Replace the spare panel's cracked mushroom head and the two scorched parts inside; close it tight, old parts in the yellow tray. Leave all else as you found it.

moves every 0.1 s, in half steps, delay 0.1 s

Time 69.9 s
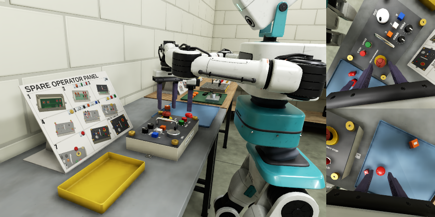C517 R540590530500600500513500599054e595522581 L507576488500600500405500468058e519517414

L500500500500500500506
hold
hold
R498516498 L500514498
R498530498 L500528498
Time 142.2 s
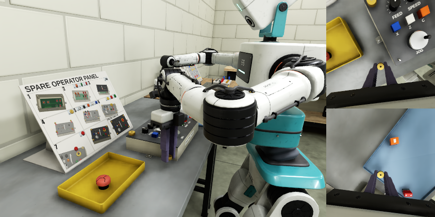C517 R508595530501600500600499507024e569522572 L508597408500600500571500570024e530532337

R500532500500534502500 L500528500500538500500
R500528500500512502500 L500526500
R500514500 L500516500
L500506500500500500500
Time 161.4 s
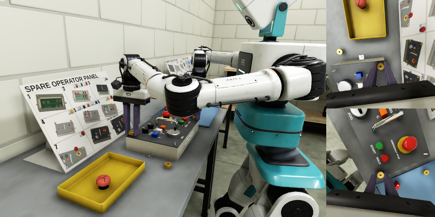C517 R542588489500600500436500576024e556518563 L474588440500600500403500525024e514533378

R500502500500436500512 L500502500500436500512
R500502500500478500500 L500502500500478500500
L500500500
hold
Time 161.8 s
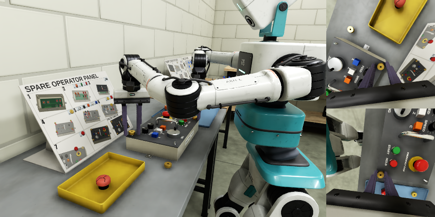C517 R542588489500600500407500536024e556519563 L474588440500600499403500476036e514535379

hold
hold
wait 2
R500500500500546500500 L500500500500546500500
R500500500500592500500e500496500 L500500500500592500500
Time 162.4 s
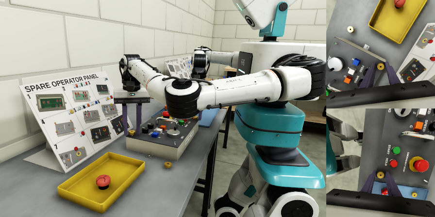C517 R542588489500600500407500537036e556519563 L474588440500600500403500476036e514535379

R500500500500610500500 L500500500500608500500
R500500500500610500500 L500500500500610500500e498486494
R500500500500610500500 L500500500500612498500
R500500500500610500500e500494500 L500500500500612498500
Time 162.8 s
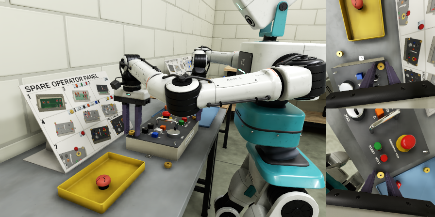C517 R542588489500600500457500590036e556518563 L474588440499600500413500549036e514533378

R500500500500610500500 L500500500500610500500
R500500500500612500500 L500500498500610500500
R500500500500612500500 L500500500500610500500
R500500500500610500500e502496500 L500500502500610500500e498486500
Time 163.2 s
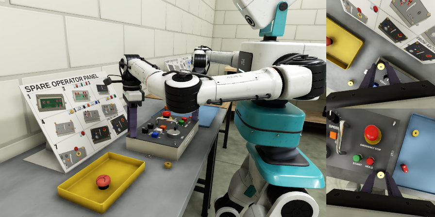C517 R542588489500600500539500592036e556518563 L474588440500600500478500598036e514531377

R500500500500610500500 L500500500500610500500
R500500500500610500500 L500500498500610500500
R500500498500610500500 L500500500500610500500
R500500500500610502500e502496504 L500500500500610500500
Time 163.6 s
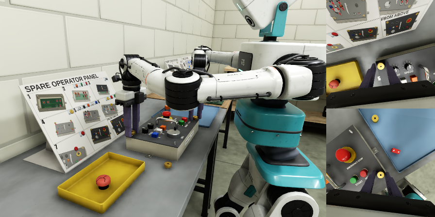C517 R542588489501600500594499533036e556518563 L474588440500600500558500582036e514529377

R500500500500610502500 L500500500500612500500
R500500500500610500500 L500500500500612500500
R500500500498610500500e504494502 L500500500500610500500
R500500500498610500500 L500500500500610500500e498490500
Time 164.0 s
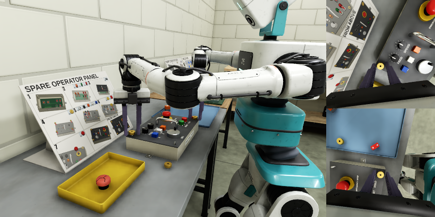C517 R542588489500600500588500453036e555518563 L474588440500600500599500512036e514528377

R500500500500610500500 L500500500500610500500
R500500500500612500500 L500498500500610502500
R500500500500612500500 L500502500500610500500
R500500500500610500500 L500500500500610500500
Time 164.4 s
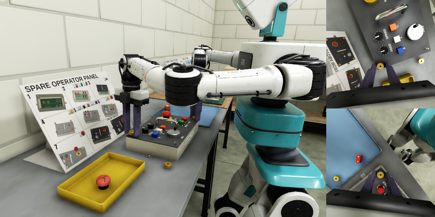C517 R542588489500600500524500403036e556517563 L474588440500600500575500434036e513527376

R500500500500610500500 L500500500500610500500e500492498
R500500500500602500464 L500500500500604500464
R500500500500564500500 L500500500500564500500
hold
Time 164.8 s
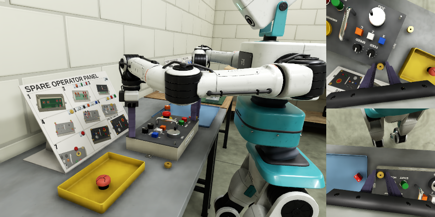C517 R542588489500600500446500416036e556517563 L474588440500600500504500400036e513526376

L500500500500502500500
R500500500500492500500 L500500498500492500500
R500500498500454500500e498494496 L500500498500454500500
R500500498500412500500 L500500498500412500500e500500498
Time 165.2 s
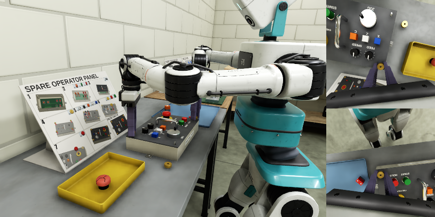C517 R542588490500600500440500420024e556517563 L474588440500600500497500400024e513526376

R500500498500392500500 L500500498500392500500
R500500498500388500500 L500500498500388500500
R500500498500390500500 L500500498500388500500
R500500498500390500500 L500500498500390500500e500498498
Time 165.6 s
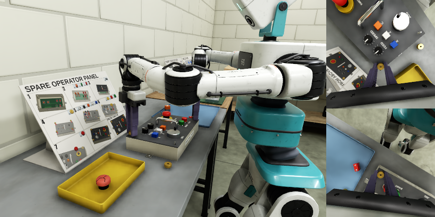C517 R542588490500600500509500400024e556517563 L474588440500600500565500424024e513527376

R500500498500390500500 L500500498500390500500
R500500498500390500500e500494500 L500500498500388500500
R500500498500390500500 L500500496500388500500
R500500498500390500500 L500500496500390500500
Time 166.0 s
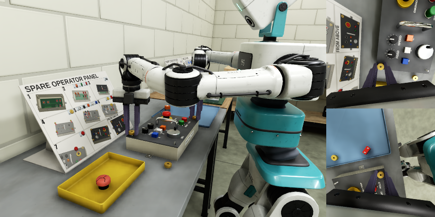C517 R542588490500600500580500440024e556517563 L474588440500600500600500497024e513528377

R500500498500388500500 L502500496498390500500
R500500498500388500500 L502500496498388500500
R500500498500390500500e500498500 L502500498500388500500e500502502
R500500498500390500500 L502500498500390500500
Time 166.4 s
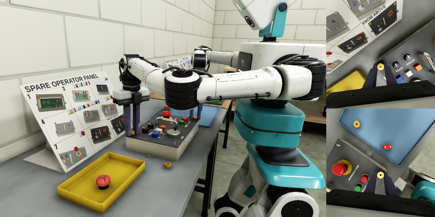C517 R542588490500600500598500519024e556518563 L473588440500600500569500572024e514530377

R500500498500390500500 L502500498500390498500
R500500498500390500500 L502500498500388498500
R500500498500390500500e500498500 L502500498500388500500e500502500
R500500498500388500500 L502500498500390500500
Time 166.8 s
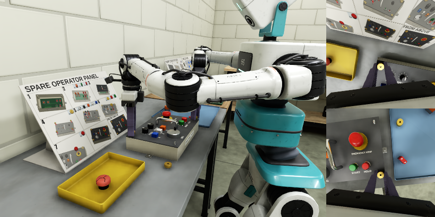C517 R542588490500600500552500585024e556518563 L473588440500600500493500600024e514531377

R500500498500388500500 L502500498500390500500
R500500498500390500500 L502500498500390500500
R500500498500390500500e500498502 L502500500500390500500
R500502498500390500500 L502502500500390500500
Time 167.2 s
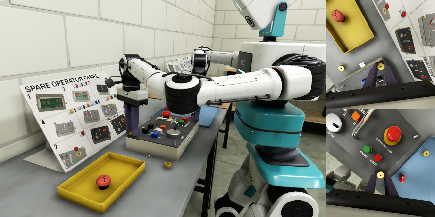C517 R542588490500600500472500596024e556519563 L474588440500600500422500562024e514532378

R500502498500390500500 L502502500500388500500
R500500500500398500500 L502500500500396500500e500506502
R500496500498436500500 L500496500500436500500
R500492500500476500500 L500492500500478500500
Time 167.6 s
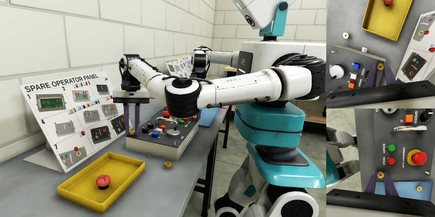C517 R542588489500600500411500546024e556519563 L474588440500600500401500485024e514534378

R500494500500496500500 L500492500
hold
R500500500
hold
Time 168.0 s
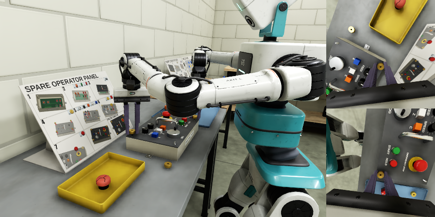C517 R542587489500600500407500536024e556519563 L474587440500600500403500476024e514534378

R500496500 L500496500
R498480502500502500500e504482504 L498480496500504500500
R496466512500510500500 L496466486500512500500
R483472540500532500500 L487474454500540500500
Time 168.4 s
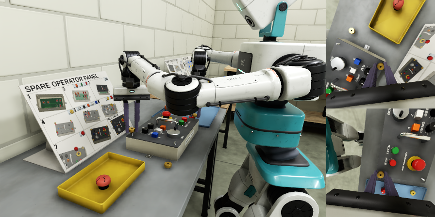C517 R541584490500600500407500538024e556517563 L473584439500600500402500478024e514533378

R468488569500556500500 L480496427500570500500
R459496587500570500500 L482534433502588498500
R455500593502574500500 L489568456500594498500
R455502595502576500500 L495580478498586500500e511524478
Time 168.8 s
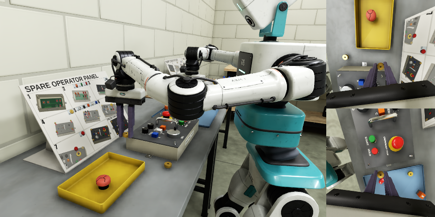C517 R534581505500600499432501573024e568516571 L470587426500600501405500531024e515533369

R457508593502578500500 L498574494498568502500
R468538571502584500500 L500556500500540500500
R479568545502586500500e516516506 L500538500500516500500
R489576522502574502500 L500520500
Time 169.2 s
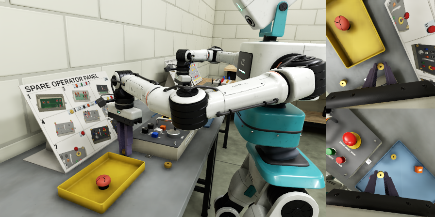C517 R527587523501600500487500599024e578519576 L469601425500600500426501567024e517538367

R496568506500556502500
R500554500500532502500
R500536498
R500518498
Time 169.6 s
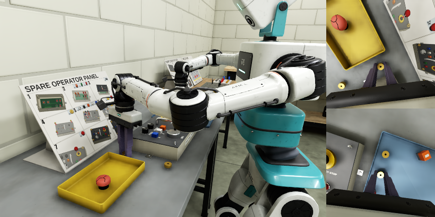C517 R526601524500600500522500598024e579523577 L470603425500600499426500568024e517539367

R500504500500500500500
R500502500
hold
R500502500500500500514 L500502500500500500514
R500502500500500500512 L500502500500502500512
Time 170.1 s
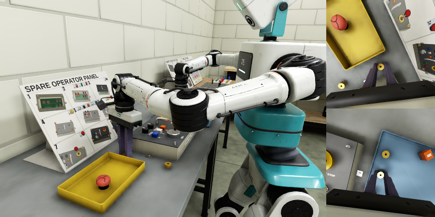C517 R526602524500600500523500597024e578523576 L470603425500600500426500568024e517539367

hold
hold
hold
hold
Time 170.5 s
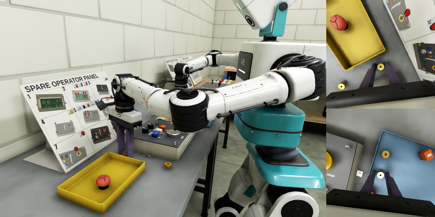C517 R526602524500600500523500597036e578523576 L470603425500600500427500568036e517539367

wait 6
R500496500 L500496500
R500478500 L500476500500504500500
R500454500 L500450500500510500500
R502428500498506498500 L500424500500528500500
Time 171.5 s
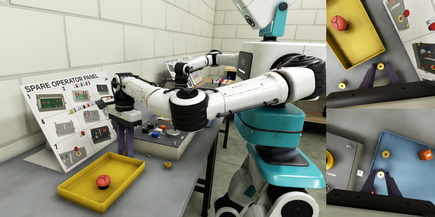C517 R526600524500600500522500597036e579523577 L470601425500600500428500569036e517538367

R504416500498518494505 L502408502500544500500
R508428500494544486500 L512404514500554500500
R514448496491570480500e498480498 L525416529500556498503
R516466494487582478500 L547450551500554498500e494460516
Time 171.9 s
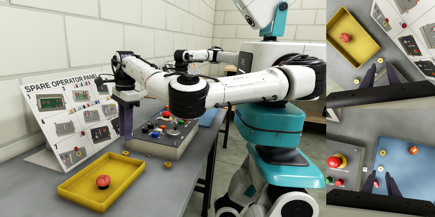C517 R527584524504600497538501592036e579519577 L471582426499600500451500587036e515530367

R514474494485584480500 L564482568500550500496e493466520
R512480494480584483500 L572498574498546500500
R510482492478582487503 L574500578500544498492
R506486492476582491500 L574500578500544498500
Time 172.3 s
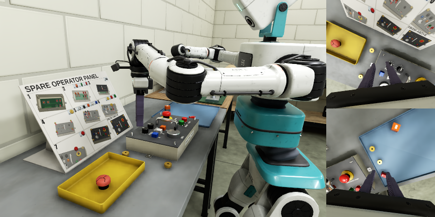C517 R530578523512597480585500552041e584518578 L483576439499600500488500599039e514523372

R504486492474582495500 L572500578500544500490
R502488494474580497500 L572500578500544500500e496492558
R500490496478572501500e588504507 L570504574502542498500e498478552
R500492496484556504500 L552522556502532498500e501490538
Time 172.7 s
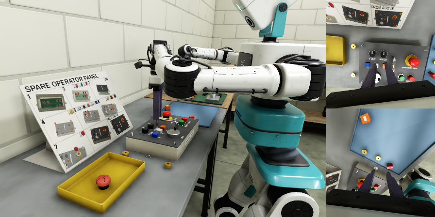C517 R531575521497591458600500492044e601520581 L499576456499600499522501598029e513523384

R500494498488538504505 L533538535500520500500e501508528
R500498498494520500500 L516544514500510500500
R498498500498506500500 L504534506502502500471
L500518500
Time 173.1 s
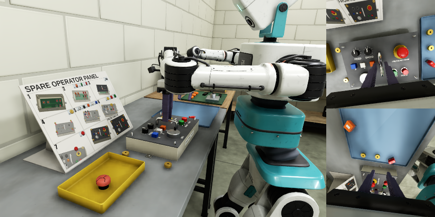C517 R531573521481587454592500462044e612521581 L508582465500600499538501592029e513524391

R500500500500500500497 L500506498500500500500
hold
hold
hold
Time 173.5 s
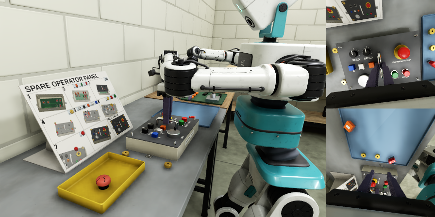C517 R531573521481587454592500461046e612521581 L508585465499600500538500592012e513525390

hold
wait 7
L498484500
L498468500
L500452498
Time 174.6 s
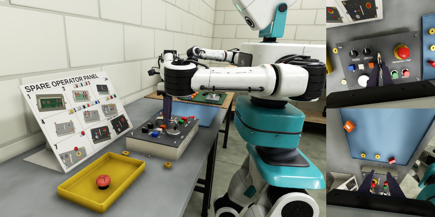C517 R530573521481587454592500462046e612521581 L508583465500600500538500592012e513525390

R500500498 L500446486500498500500
R495500482 L497456454500490500500
R487500466 L492476422500484500500
R481500453 L491490400500482500500e505500406
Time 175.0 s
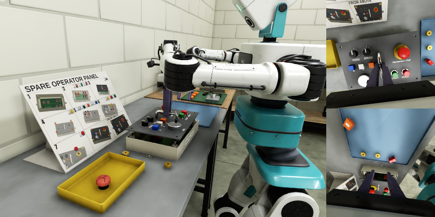C517 R530573518481587454592500462046e611521581 L507575458499600500534500594012e513521386

R480500447 L491494392500480498500e513500398
R482500445 L489494394498476498500e523502401
R480500447 L483496393498474500500e527500407
R480500447 L477496395498470500500e533500411
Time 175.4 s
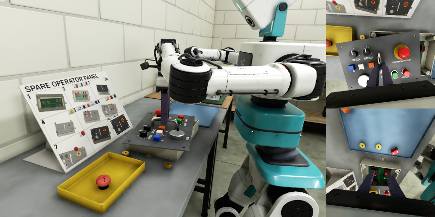C517 R525573507481587454592500462046e601520581 L504574435500600500517500598012e515522364

R480500447 L473496397498466500500e536500417
R483500455 L471494405498464500500e536498429
R487500468e468492493 L467494413500462500500e536498439
R492498484 L464494417500462500500e534496449
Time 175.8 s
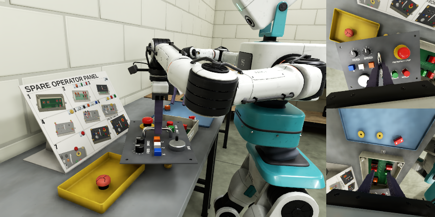C517 R521574497481587454592500462046e589519580 L498575413500600500491500600012e523522346

L466494417498464500500
R502500500 L466494419498464500500
L464494421500464500500
L464496419500462500500
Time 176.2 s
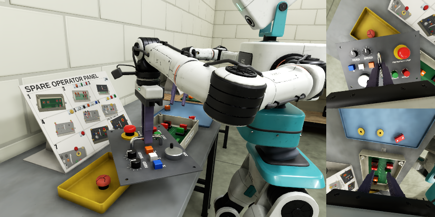C517 R520573495481587454592500462046e587518579 L490574395500600500463500593012e530522335

L466496419498462500500
L466494419498464500500
L466494421500464500500
L466494421500464502500
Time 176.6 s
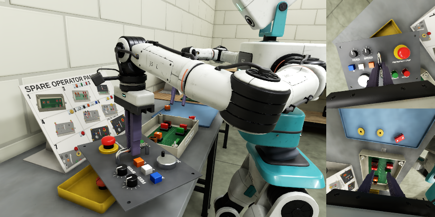C517 R520573495481587454592500462046e587518579 L482574377501600500439500579012e536522329

L464494419498464502500e514492486
L464494419498462500500e510490490
L466494421500464500500
L468494427500466502500
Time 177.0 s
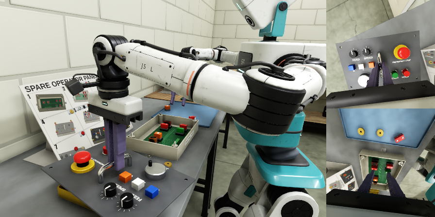C517 R520573495481587454592500462046e587518579 L474575359501600500419500558012e539521326

L472492433498470502500
L477494449498476500500
L485494466500484500500
L492494484500492502500
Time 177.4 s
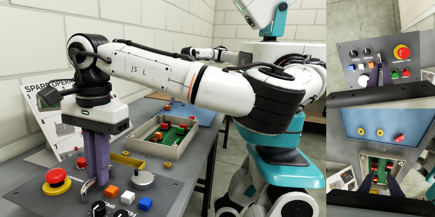C517 R520573495481587454592500462046e587518579 L468575346501600500408500540012e539521326

hold
hold
hold
hold
hold
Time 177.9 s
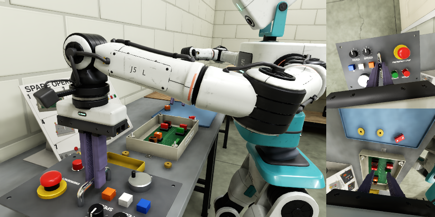C517 R520573495481587454592500462046e587518579 L468575345500600500408500538012e539521326

hold
R502500502 L502492502
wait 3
R484514496
R466530489
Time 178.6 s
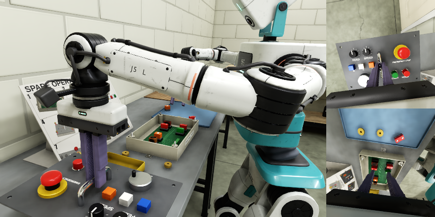C517 R520574495481587454592500462046e587518579 L468574345500600500408499538012e539521326

R454552485
R452570487
R468574491
R488566498
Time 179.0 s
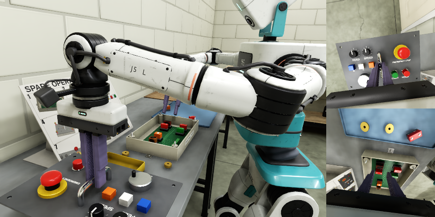C517 R510586492482587454592499462046e578521576 L468574345500600500408500538012e539521326

R498550502
R500534502
R500518500
R502506500
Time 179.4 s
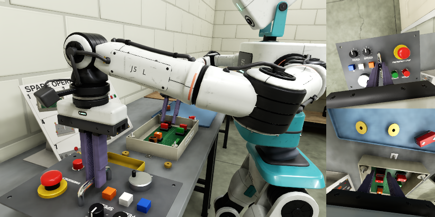C517 R510596492481587454592500462046e576525575 L468574345500600500408499538012e539521326

hold
R502498502500500500460
R500498502500500500460
R500498500500500500460
hold
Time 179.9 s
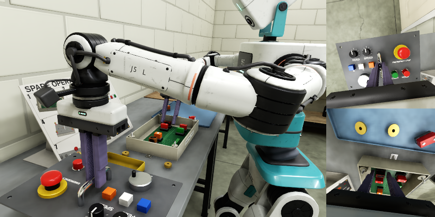C517 R510596492481587454592500462046e576525575 L468574345500600500408500538012e539521326

hold
R502500500498498500469
hold
hold
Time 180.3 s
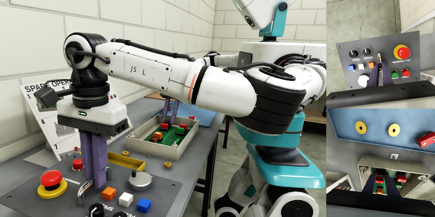C517 R510596492481587453593500462031e576525575 L468574345500600500408500538012e539521326

hold
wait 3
R502490500e498486500
R502480500e500488500
R502474500e504494502
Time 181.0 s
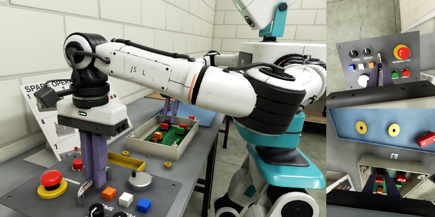C517 R510595492481586453593500462031e576524575 L468574345500600500408500538012e539521326

R502470502e504492502
R500450500e502482502
R496432492
R485434466
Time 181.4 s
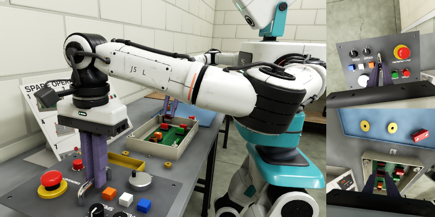C517 R509586492481586453593500462031e576522576 L468574345500600500408500538012e539521326

R474450435500500500500
R465474413500502500500
R461490403
R461498401e416490433
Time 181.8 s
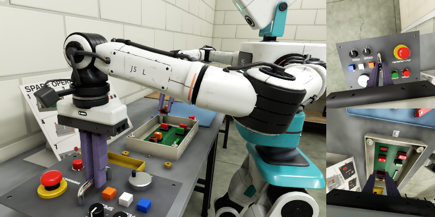C517 R503577477482587454592499462031e564518569 L468574345500600500408500538012e539521326

R461500403e424486430
R461500403
R459500401500502502500 L500494500500500498500
R459498401
